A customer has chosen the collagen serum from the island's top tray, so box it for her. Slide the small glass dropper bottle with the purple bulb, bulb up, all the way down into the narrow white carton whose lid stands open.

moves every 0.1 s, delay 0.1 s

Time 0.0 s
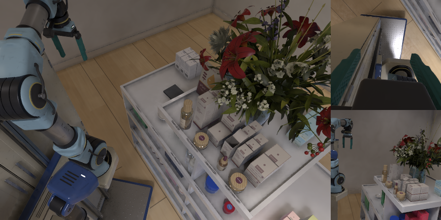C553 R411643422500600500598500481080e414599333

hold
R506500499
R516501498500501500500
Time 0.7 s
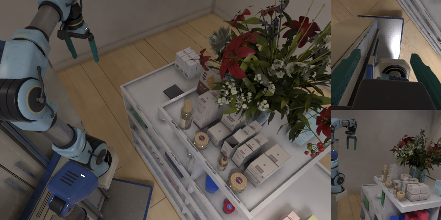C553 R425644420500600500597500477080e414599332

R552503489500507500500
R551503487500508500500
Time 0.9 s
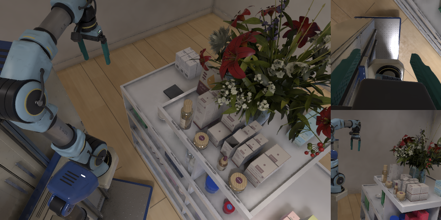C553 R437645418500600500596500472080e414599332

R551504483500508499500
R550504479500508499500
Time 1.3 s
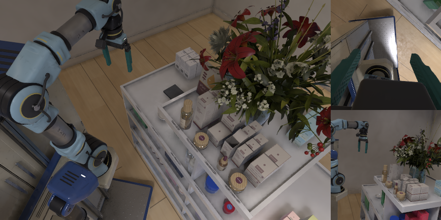C553 R458647410500600500592500461080e414599332

R543504469501510499500
R542504467501510499500
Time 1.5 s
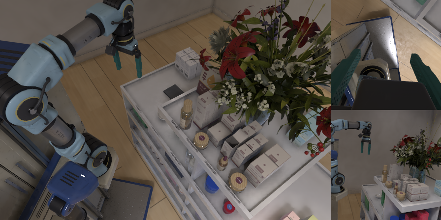C553 R468648404500600501589500454080e414600332

R540504464501510499500
R538504463502510498500
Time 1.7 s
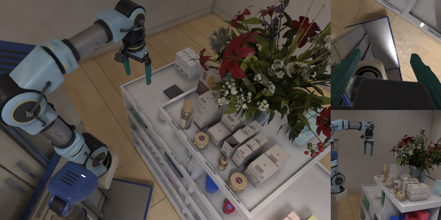C553 R477649397501600502585500447080e413600331

R536505461503510497500
R534505460504510496500
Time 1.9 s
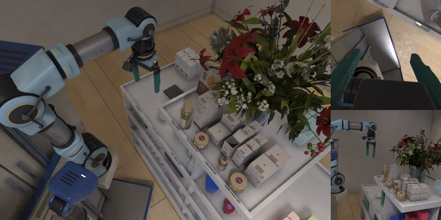C553 R485650388502600504581501441080e413600331

R533505458504510496500
R532506457505510495500
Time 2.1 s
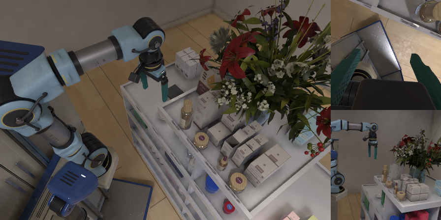C553 R493652380505600506576501435080e412600330

R531506457506509493500e490501500
R530506457506509492500e489501504
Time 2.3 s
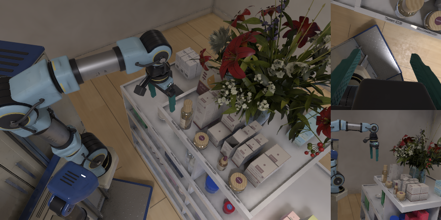C553 R500653370509599510571501430080e411600329

R530507457506509491500e492501504
R530508457507509491500e495501501
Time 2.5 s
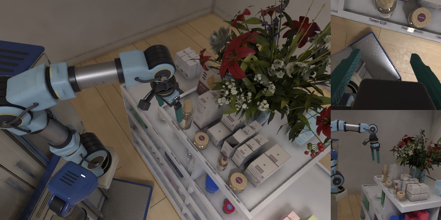C553 R506655361515598514567500425080e408600330

R531509457508508490500e498500501
R532511458508507489500e502498507
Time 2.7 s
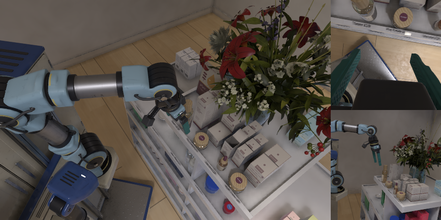C553 R513656351523596518562501421080e408601330

R534513461508506487500e507497508
R537515465509504486500e514497504
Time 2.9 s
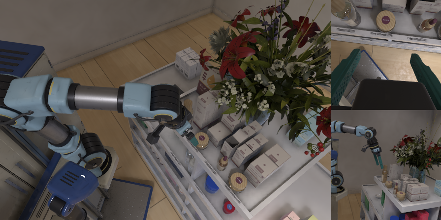C553 R520659342531592523558501419080e408600332

R539517473510502485500
R541518482510501485500
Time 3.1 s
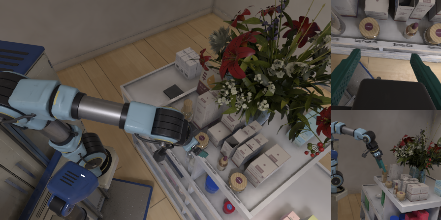C553 R528663335541587529556501417080e411600333

R538517491508501487500
R533515497507501489500
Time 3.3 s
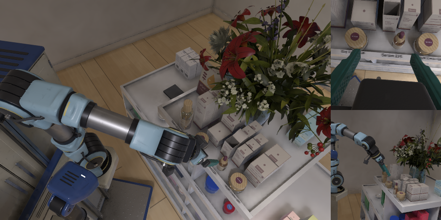C553 R536667332549580534556501417080e417599334

R526512500505501491500
R519509502503500493500
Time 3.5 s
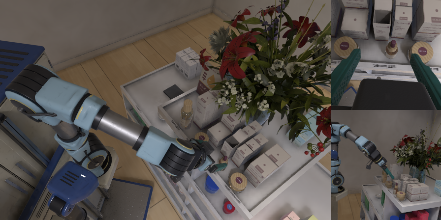C553 R542670331555574538556501417080e424598337

R511505502502500496500
hold
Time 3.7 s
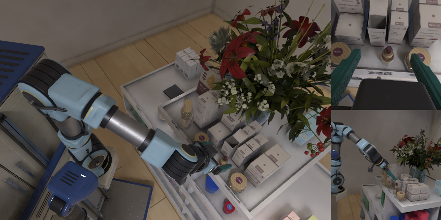C553 R546672332558571539556500417080e430598341

R501500500
hold
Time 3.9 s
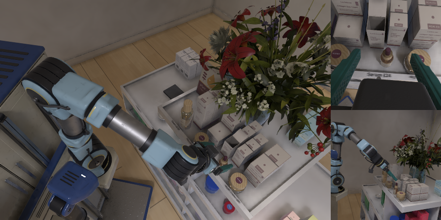C553 R546672332558571540556500417080e431598343

R500499500500500500460
R503503502500500500460
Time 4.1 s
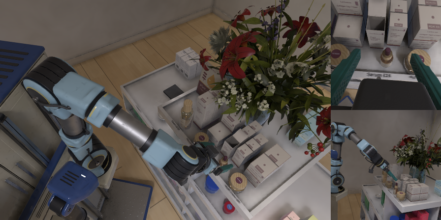C553 R547672332558571540556500417080e432598343

R509510504500500500460
R513516506
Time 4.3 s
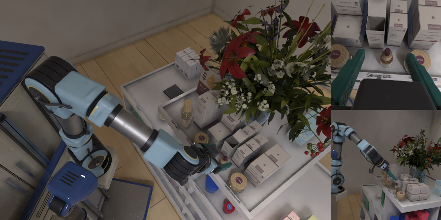C553 R548673333558571540556500417062e433598344

R515518505500500500470
R513516505
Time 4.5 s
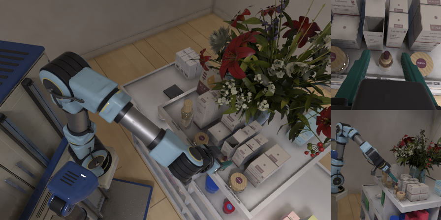C553 R551677334558571540556500417044e439599349

R510513504500501499486
R506509503
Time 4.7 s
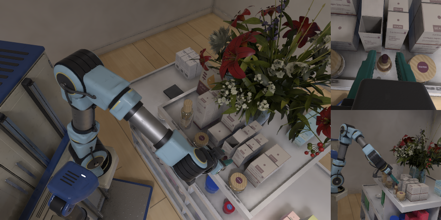C553 R553681335558571540556500417026e445600353

R503506502
R502503501
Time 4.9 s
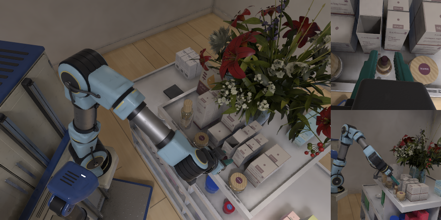C553 R555683336559571539556500417026e447600355

hold
hold
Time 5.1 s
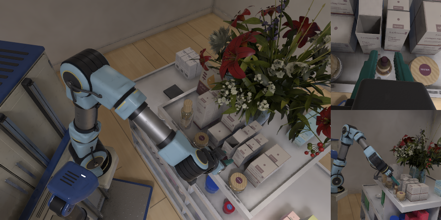C553 R555683336559571539556500417026e448601355

R499499500500500500483
hold
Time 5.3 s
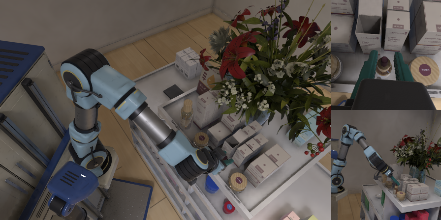C553 R555683336559571539556500417026e448601355

hold
hold
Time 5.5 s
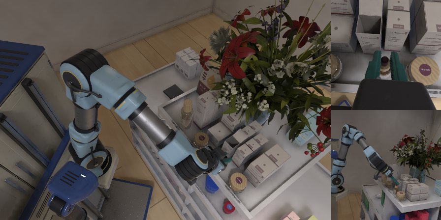C553 R555683336559571539556500417011e448601355

hold
hold
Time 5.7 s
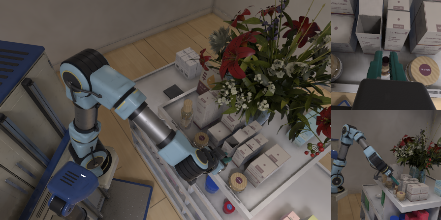C553 R555683336559571539556500417011e448601355

R500492500500500500497
R500484500
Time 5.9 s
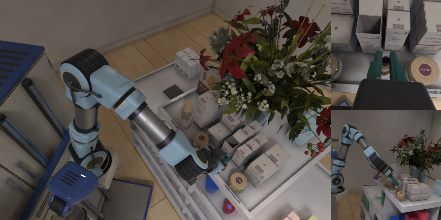C553 R555683336559571539556500417010e448601355

R500474500
R499467499
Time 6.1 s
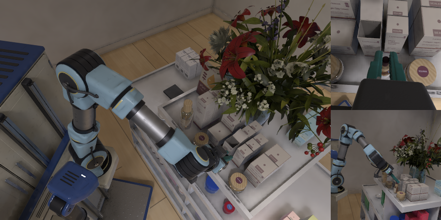C553 R555679336559571539556500417010e446600354

R499462499500499500500
R500460500
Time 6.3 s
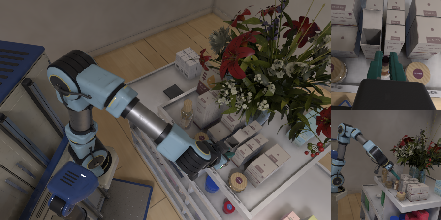C553 R555671336559571539556500417010e442599352

R501462503
R503466507
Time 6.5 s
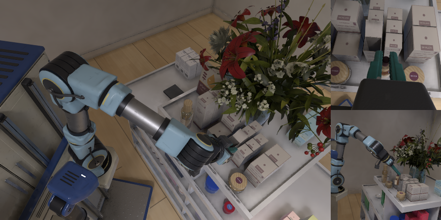C553 R555662336559571539556500417010e438599349

R509480517
R514494524
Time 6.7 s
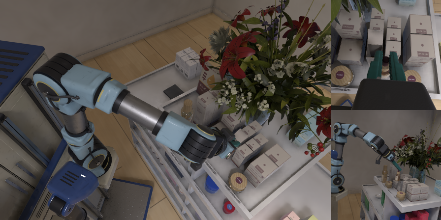C553 R556656338559571539556500417010e436598347

R514503525
R511504520
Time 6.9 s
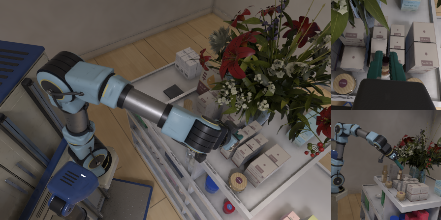C553 R559656344559571539556500417010e437598349

R508503515
R506502510
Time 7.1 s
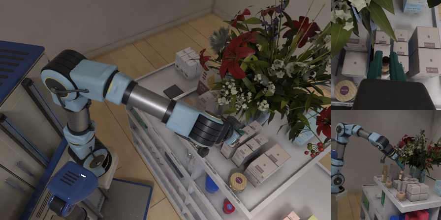C553 R561657348559571539556500417010e439599351

R503501505
hold
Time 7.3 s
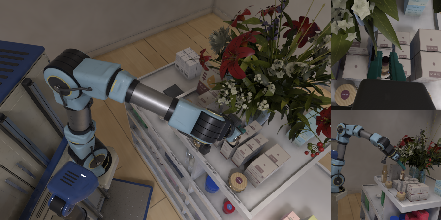C553 R563658350559571539556500417010e440599352

hold
hold
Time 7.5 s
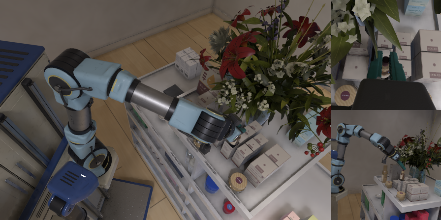C553 R563658350559571540556500417010e440599352

hold
hold
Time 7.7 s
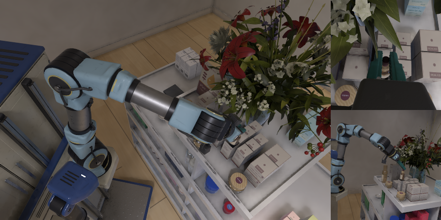C553 R563658350559571540556500417010e440599352

R499498499
hold
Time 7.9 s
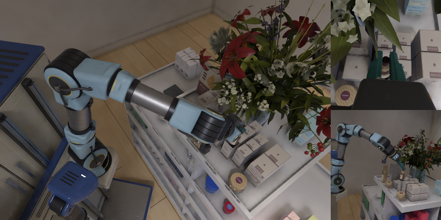C553 R563658350559571540556500417010e440599352

hold
hold
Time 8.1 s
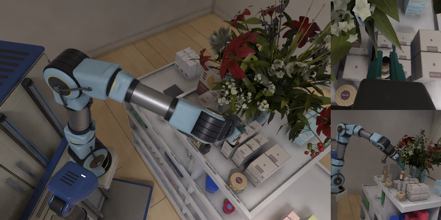C553 R562657350559571540556500417010e440599352

R500502500
R499505501
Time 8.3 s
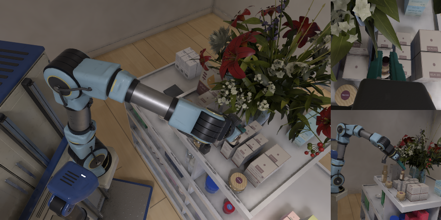C553 R563657350559570540556500417010e440599352

R499506501
R500506500
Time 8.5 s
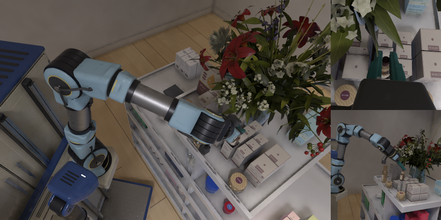C553 R562659350559571540556500417010e440599352

R500508500
R500510500
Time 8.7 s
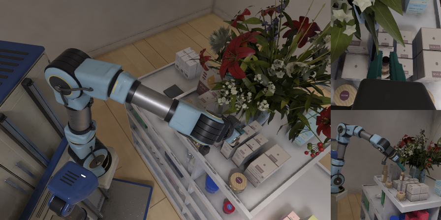C553 R563661350559570540556500417010e440599352

R500515499
R500519499
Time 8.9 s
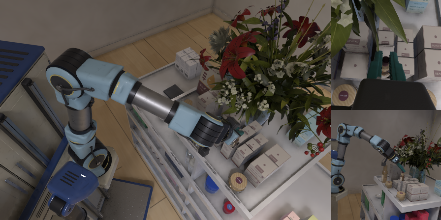C553 R563663350559570540556500417010e441599353

R499523500
R499524500
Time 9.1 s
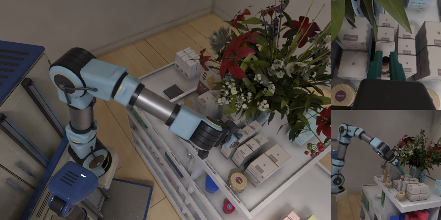C553 R563668350559570540556500417010e442599354

R500523500
R500521500
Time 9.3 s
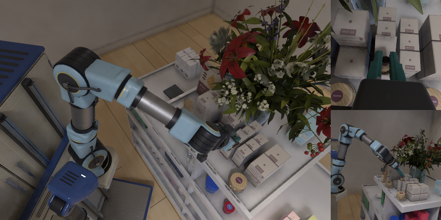C553 R562673350559570540556500417010e444600355

R499517499500501500500
R499513500
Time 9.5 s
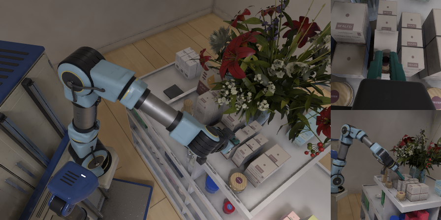C553 R563678350559570540556500417010e446600356

R500509500
R500507499
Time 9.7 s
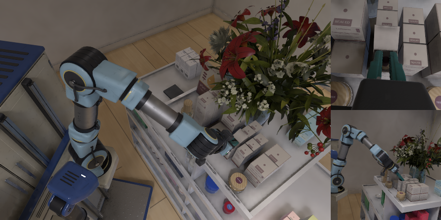C553 R562681350559570539556500417010e447601357

R499503499
R499501500
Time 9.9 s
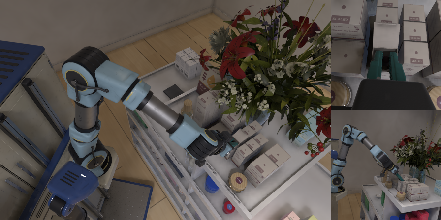C553 R563682350559570539556500417010e448601357

hold
R500499500
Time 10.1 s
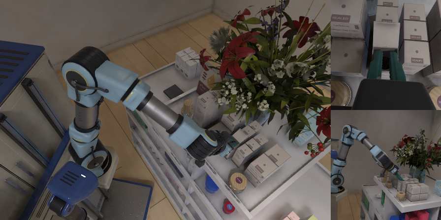C553 R562682350559570539556500417010e448601357

hold
hold
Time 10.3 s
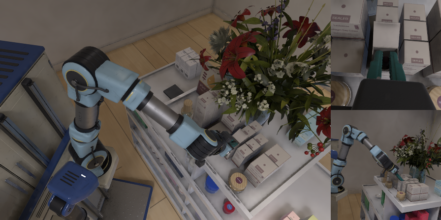C553 R562682350559571539556500417010e449601357

R500499500500500500504
hold
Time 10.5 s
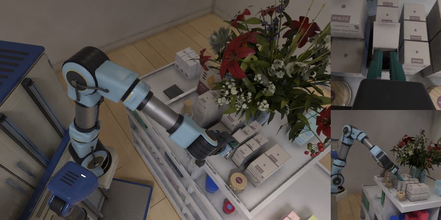C553 R562682350559571539556500417011e449601357

hold
R498498499
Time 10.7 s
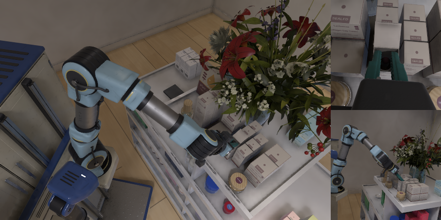C553 R563682350559571539556500417014e449601357

R497496498
R495492497e494499499
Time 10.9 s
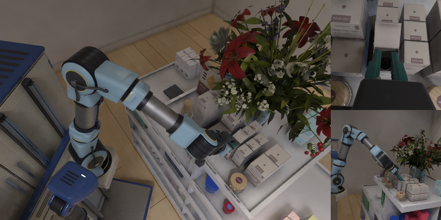C553 R562682350559571539556500417014e448601357

R493488496
R488482493
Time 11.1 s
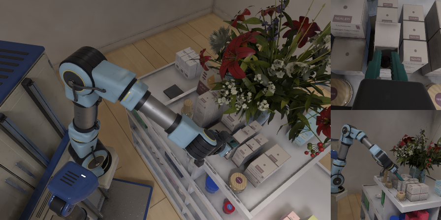C553 R561680349559571539556500417014e447601357

R483477488
R476474484
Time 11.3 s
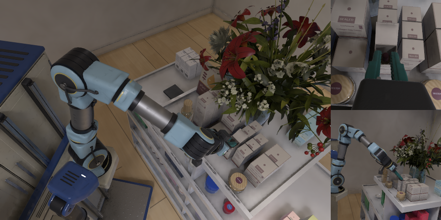C553 R558676347559570539556500417014e443600354

R471473482500499501540
R471475481500499501540
